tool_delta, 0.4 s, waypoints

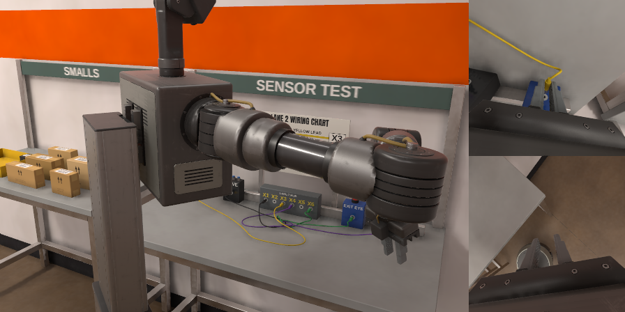R 370 496 872, 27 94 21, 46 6 -89, 28. L -181 705 1822, 16 94 30, -88 0 47, 11. Base. Camera 760, 0 29 96, 100 -1 0

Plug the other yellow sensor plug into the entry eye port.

R500500500 L482503508500500500489 B500500500
